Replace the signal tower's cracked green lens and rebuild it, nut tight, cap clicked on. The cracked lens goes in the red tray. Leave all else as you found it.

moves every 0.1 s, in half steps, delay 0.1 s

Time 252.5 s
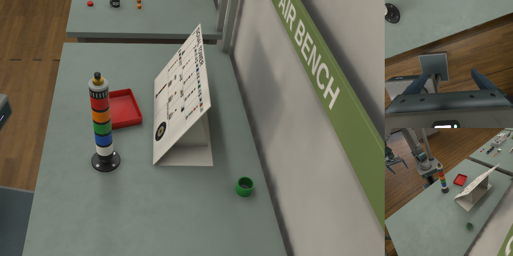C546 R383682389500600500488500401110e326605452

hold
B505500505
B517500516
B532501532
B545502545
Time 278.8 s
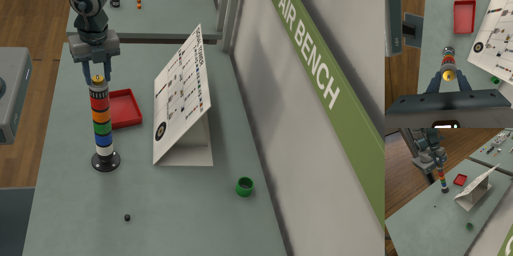C546 R453669452500600500595500532038e380562464

R500500500500614500500
R500500500500614500500
R500500500500614500500
R500500500500612500500
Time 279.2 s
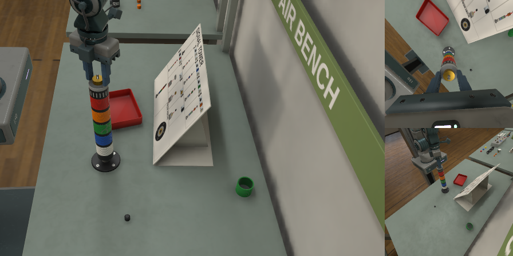C546 R453669452500600499587500451038e380562464

R500500500502612499500
R500500500502614499500
R500500500500614500500e502502510
R500500500501614502500
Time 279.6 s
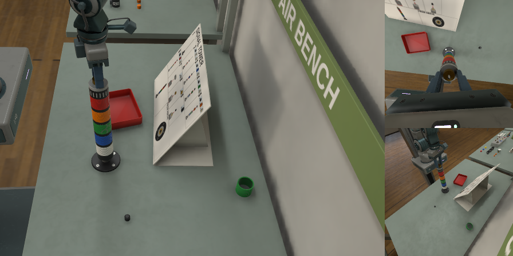C546 R453669452500600500522500403038e380562465

R501500502500612500500
R499500498500614500500
R499500498500614500500
R500500500500614500500
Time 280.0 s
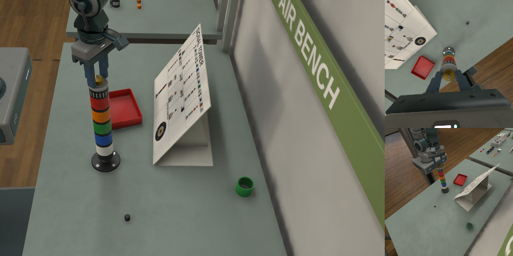C546 R453669452500600500443500418038e381563466

R500500500500614500500
R500500500500614500500
R500500500500612500500
R500500500500612500500
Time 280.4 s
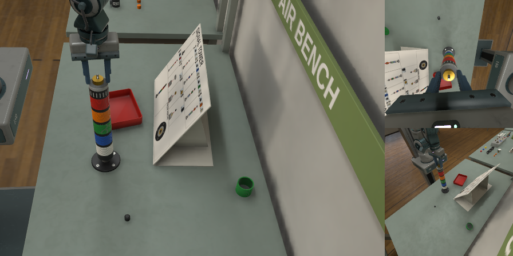C546 R453669452500600500401500487038e381563466

R500500500500614500500
R500500500500614500500
R500500500500614500500
R500500500500612500500
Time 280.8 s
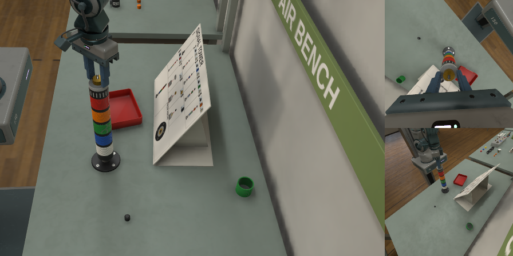C546 R454669452500600500424500565038e381563467

R500500500500608500500
R501500502499592498462
R501500502499520498500
R500500500500442500500
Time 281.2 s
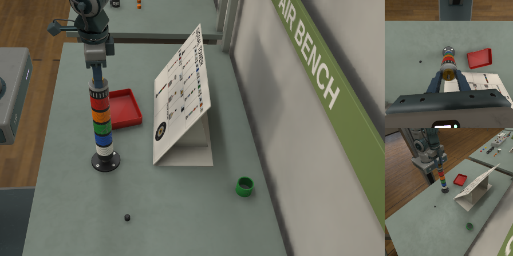C546 R454669452501600500483500598027e381563467

R498500501500400500500
R498500501500388500500
R498500501500386500500
R500500500500386500500
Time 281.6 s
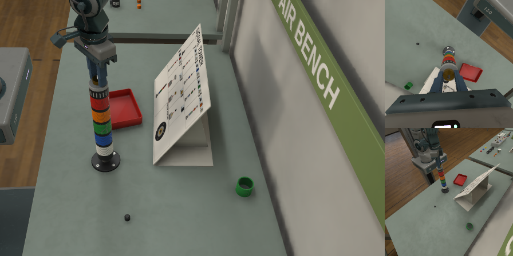C546 R454669452501600500422500563026e381563467

R500500500500386500500
R500500500498386501500
R499500498500386500500
R499500498500386500500
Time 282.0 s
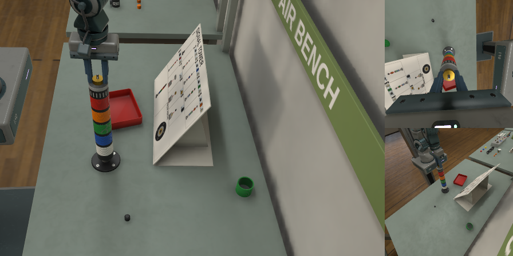C546 R453669453500600500401500484026e381563466

R499500498500386500500
R499500498500388500500
R502498499500388500500
R502498499500386500500
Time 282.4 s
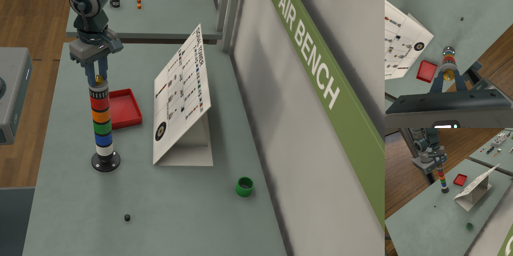C546 R453669452500600501445500417026e381563465

R500498500500386500500
R500498500500386500500
R500498500499386498500
R501498502500386500500
